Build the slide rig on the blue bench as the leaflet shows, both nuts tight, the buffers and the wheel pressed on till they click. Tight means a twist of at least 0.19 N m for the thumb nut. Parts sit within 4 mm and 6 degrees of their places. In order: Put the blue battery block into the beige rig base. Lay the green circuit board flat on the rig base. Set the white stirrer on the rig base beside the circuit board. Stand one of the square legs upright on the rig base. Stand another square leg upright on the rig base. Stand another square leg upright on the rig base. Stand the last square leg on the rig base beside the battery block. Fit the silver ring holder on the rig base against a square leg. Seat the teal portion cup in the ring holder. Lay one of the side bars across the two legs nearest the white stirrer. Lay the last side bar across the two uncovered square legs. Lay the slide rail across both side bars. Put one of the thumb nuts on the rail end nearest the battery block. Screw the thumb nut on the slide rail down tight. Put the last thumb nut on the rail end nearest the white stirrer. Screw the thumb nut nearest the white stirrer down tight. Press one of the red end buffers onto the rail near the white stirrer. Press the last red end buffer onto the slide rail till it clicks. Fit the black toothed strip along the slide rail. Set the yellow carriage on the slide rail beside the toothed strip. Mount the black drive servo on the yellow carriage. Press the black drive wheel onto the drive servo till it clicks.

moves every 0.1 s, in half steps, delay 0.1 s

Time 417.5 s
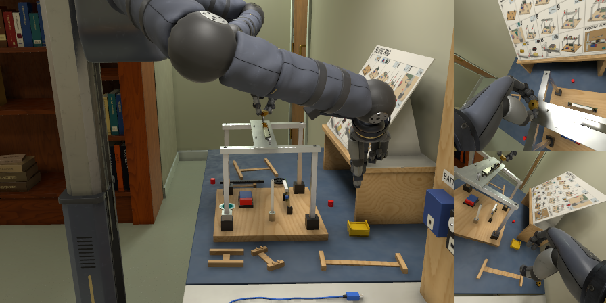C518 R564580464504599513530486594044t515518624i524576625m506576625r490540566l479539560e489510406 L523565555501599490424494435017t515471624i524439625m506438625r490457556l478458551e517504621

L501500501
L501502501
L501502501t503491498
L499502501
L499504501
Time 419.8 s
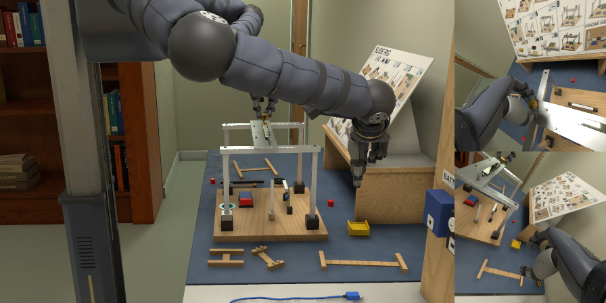C518 R564580464504599513530486594044t515518624i524576625m506576625r490540566l479539560e489510406 L523567556501599490424494435018t516471624i524439625m506438625r490457556l478458551e517505621

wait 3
L500500500
hold
L500502500
hold
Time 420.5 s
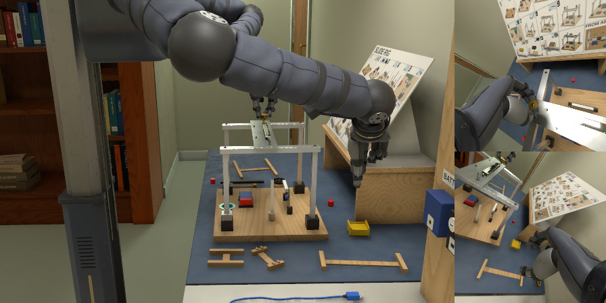C518 R564580464504599513530486594044t515518624i524576625m506576625r490540566l479539560e489510406 L523567556501599490424494435018t515471624i524439625m506438625r490457556l478458551e517505621

L500504500
hold
L499502501
hold
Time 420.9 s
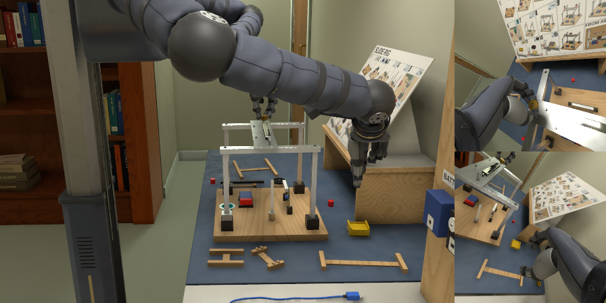C518 R564580464504599513530486594044t515518624i524576625m506576625r490540566l479539560e489510406 L523568556501599490424494435018t515471624i524439625m506438625r490457556l478458551e517506621

L500502500
L499502499
hold
hold
hold
